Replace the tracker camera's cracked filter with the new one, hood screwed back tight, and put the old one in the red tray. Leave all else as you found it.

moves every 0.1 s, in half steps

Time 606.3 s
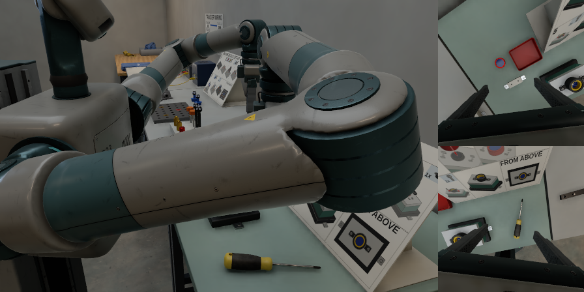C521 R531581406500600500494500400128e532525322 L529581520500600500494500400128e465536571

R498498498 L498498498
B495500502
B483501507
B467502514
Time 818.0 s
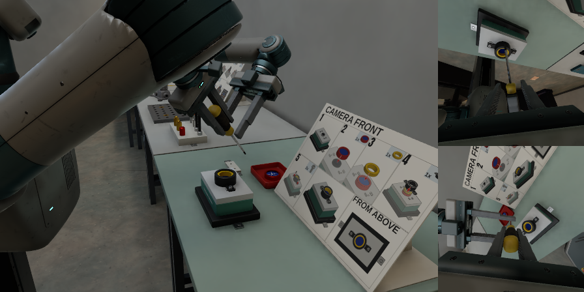C521 R507566453543577546448563443029e492499339 L508571453451569446573500432055e476531544

L496498498500500500460
L496498498500500500460
L498498498500500500473
hold
R498498498500500498500
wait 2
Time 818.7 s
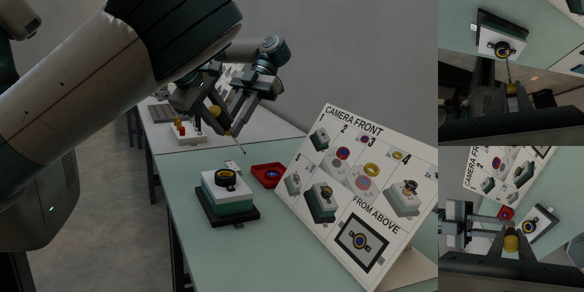C521 R507566453544577546448564443029e492499339 L508571453451568446573500432026e476531544

hold
R496496498500500500526
hold
hold
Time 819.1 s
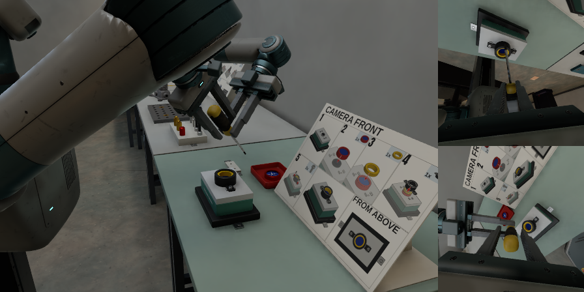C521 R507566453544577546448564443055e492499339 L508571453451568446573500432026e476531544

hold
R497494494
R491484489
R482468478
R469448467
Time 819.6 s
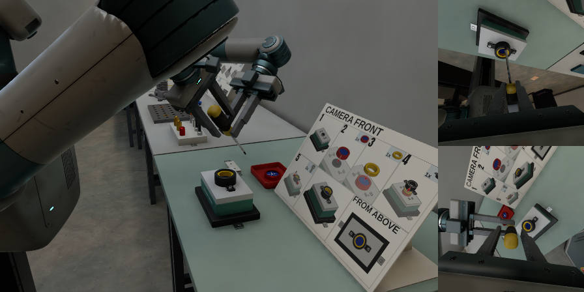C521 R506563451544577546448564443055e491498338 L508571453450568446573500432026e476531544

R462430454 L499504490502502496500
R459418446e457464442 L502512478503506490500
R466408437e452468429 L510530457504512480500
R476404428e451476421 L520548432507520468500
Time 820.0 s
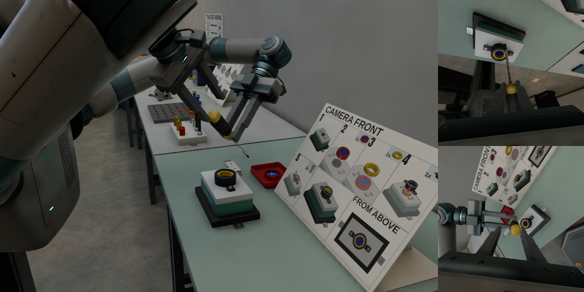C521 R500550442544577546448564443055e484492329 L509574450453572449570496429026e478531542

R489398419e454486413 L528564408510528461500
R496394411e454494411 L534572395512534455500
R500392410e456500414 L536574389514538453500
R500396412e459504422 L536574387515540451500
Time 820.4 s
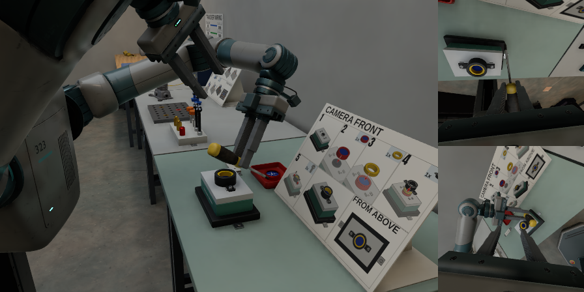C521 R499533428544577547448564443055e476490314 L515586433464586463553486416026e488529529

R501408426e465504439 L537570385516542453500
R501428442 L537568385518542453500
R499454464 L539568385520544458500e550484352
R500476482 L538568387522544458500e542488343
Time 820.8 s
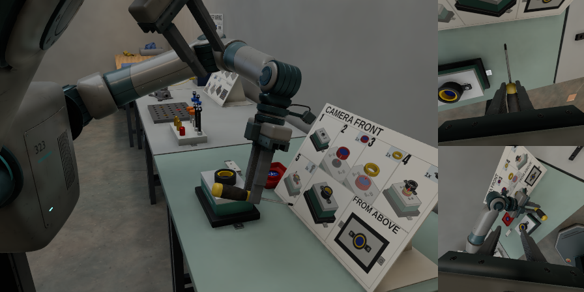C521 R500521418543577547448564443055e471490306 L521598413479596480526486405026e497527507

L538570393524544462500e535494340
R498496498 L535574403523544464500e526502348
L529570422523538470500e518512369
L521560446518530478500e511514403
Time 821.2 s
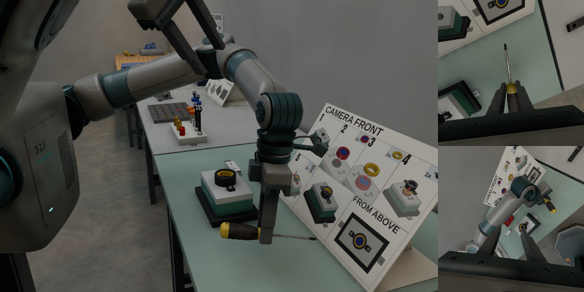C521 R500521417544577546448564443055e470490305 L527611398495600496501496400026e502526481

L513540469511520485500e505512440
Le503508472
hold
L498500502500500498500
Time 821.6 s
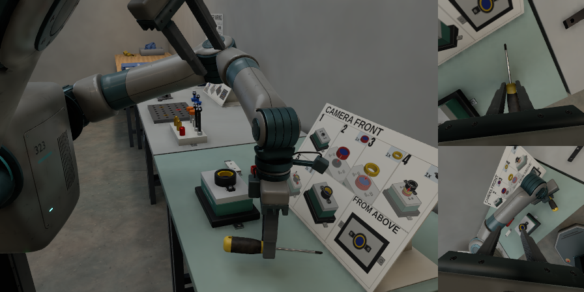C521 R500521418544577546448564443055e470490305 L528615395499600500494500400026e502527474

hold
hold
hold
hold
R497498506 L497496506
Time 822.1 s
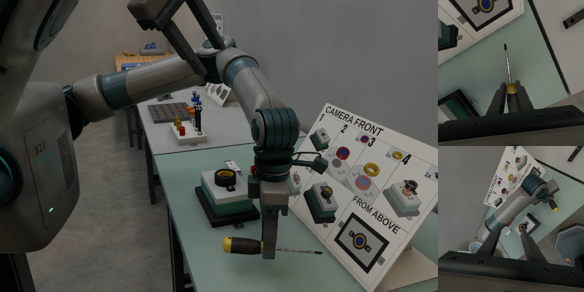C521 R500521418544577546448564443055e470490305 L528615395500600500495500400026e502527473

R497498508 L497496508
hold
hold
L498498502
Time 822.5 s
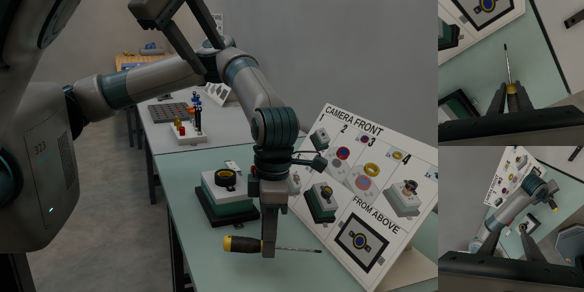C521 R500521418544577546448564443055e470490306 L528615395500600500495500400026e502527474

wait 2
L498508502
L498518502
L498534502
L498546502
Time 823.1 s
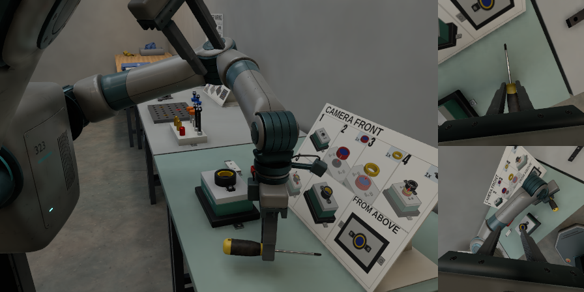C521 R500521418544577546448564443055e470490306 L528617395500600500495500400026e503529474

L500546502
L500540500
L498526500
L498516502
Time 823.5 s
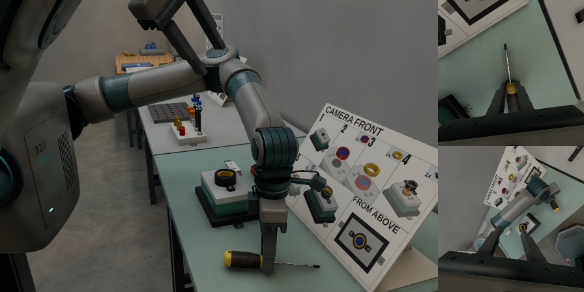C521 R500521418544577546448564443055e470490306 L528625395500600500495500400026e504533473

L498506502
hold
hold
hold
L498500502500500500534
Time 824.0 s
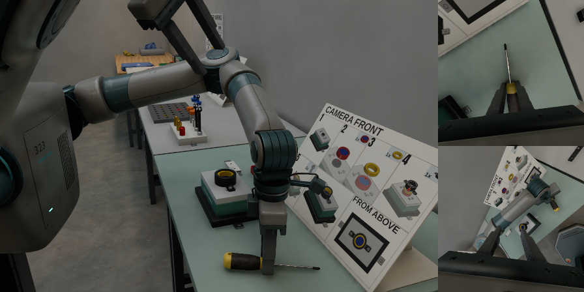C521 R500521418544577546448564443055e470490306 L528625395500600500495500400026e504534473

hold
L498500502
hold
L498492502
L498484502
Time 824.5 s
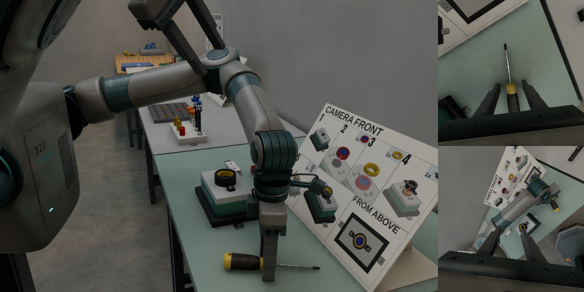C521 R500521418544577546448564443055e470490306 L528626395500600500495500400060e504534473

L498466502
L498446502
L498424502e488456503
L498406502
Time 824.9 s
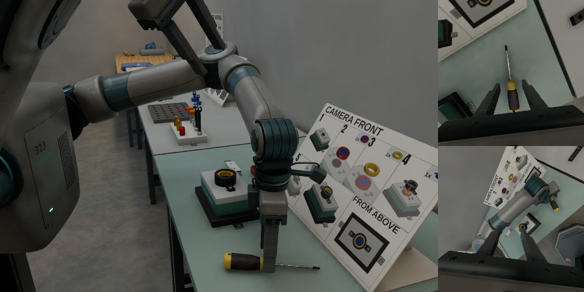C521 R500521418544577546448564443055e470490306 L528618395500600500495500400060e503530474

L498392502
L498384502
L498392502
L496412502
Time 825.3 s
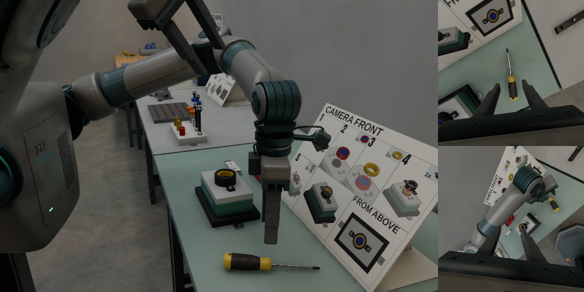C521 R500521418544577546448564443055e470490306 L528600395500600500495500400060e500520475

L498442502e488472497
hold
L498488502
hold
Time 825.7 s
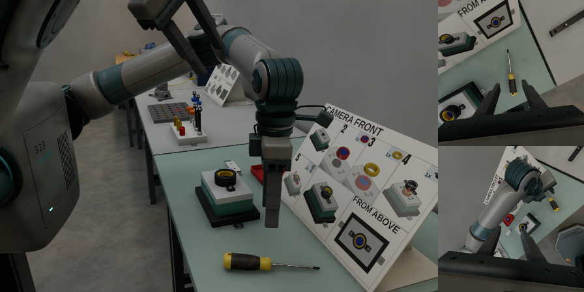C521 R500521418544577546448564443055e470490306 L528593395500600500495500400060e498516475

hold
hold
hold
hold
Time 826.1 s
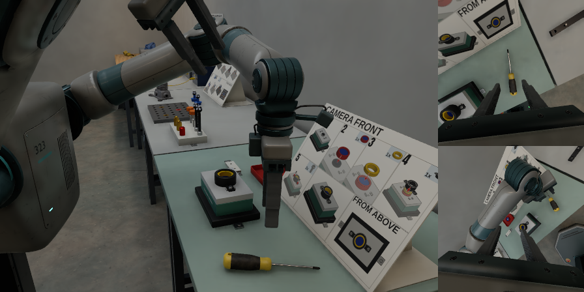C521 R500521418544577546448564443055e470490306 L528593395500600500495500400060e498516474

hold
hold
hold
hold
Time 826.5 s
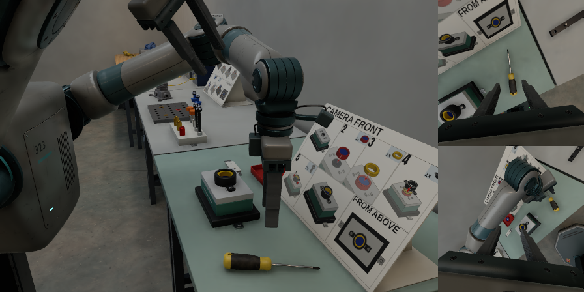C521 R500521418544577546448564443055e470490306 L528593395500600500495500400060e498516474

done
